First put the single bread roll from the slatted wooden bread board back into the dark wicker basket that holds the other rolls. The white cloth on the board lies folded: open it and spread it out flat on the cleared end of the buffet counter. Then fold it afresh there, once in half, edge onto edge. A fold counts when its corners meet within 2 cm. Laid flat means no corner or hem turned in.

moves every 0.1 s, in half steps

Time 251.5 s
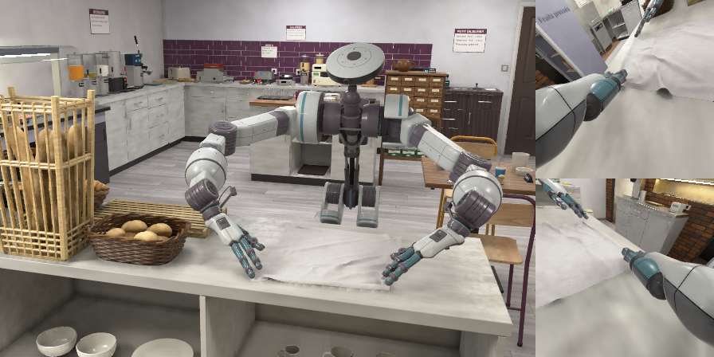C516 R482673628536593511535498407035t573628592i538677619m506690626e456601755 L611670593492599511592503540035t572372592i537323619m506311625e681617698

L492528502
Rm500502496 L496516500
Rm500502496
Rm499502495 L498502501
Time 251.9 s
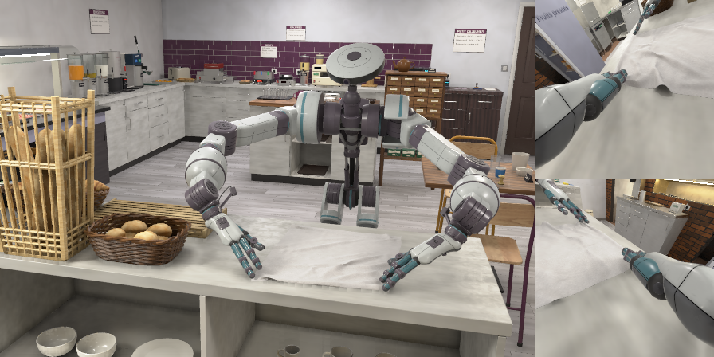C516 R482673628536593511535497407035t573628592i538677619m507690626e456600755 L610674593491599511592503540035t572372592i537323619m506311625e680619698

Rm499502495
Rm499502494
Rm500503494
Rm500499501
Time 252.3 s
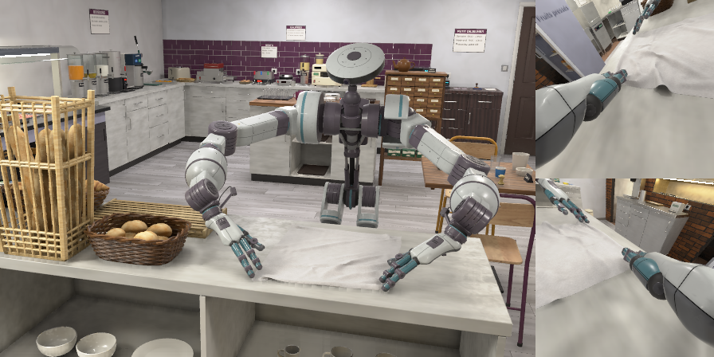C516 R482673628536593511535498407036t573628592i538677619m506691622e456600755 L610674593491599511592504540035t572372592i537323619m506311625e680619698

Rm500499503
Rm500497505 L503502501
hold
L501504502
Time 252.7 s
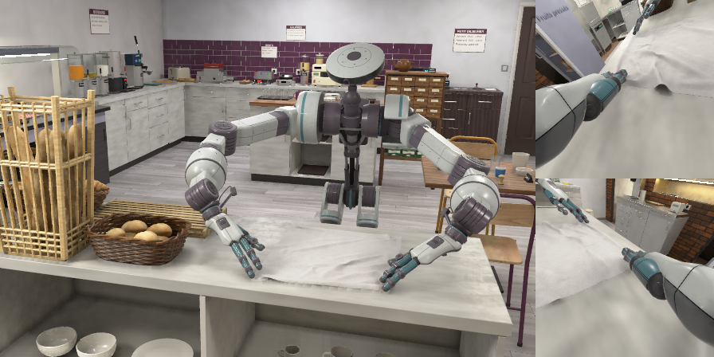C516 R482673628536593511535498407035t573628592i538677619m506690625e456600755 L610674593491599511592504540035t572372592i537323619m506310625e680619698

L500504500m500500501
L500504500502500499500
Lm500501502
L500502500
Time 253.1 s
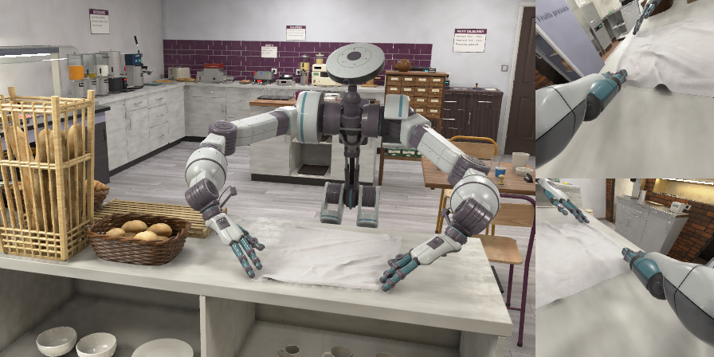C516 R482673628536593511535498407035t573628592i538677619m506690625e456600755 L610674594491599512592504540036t572372592i537323619m506309624e680620698

Lm500503503
hold
Lm500503503
Rm501499501 Lm500503503
hold
L502504504m499503504
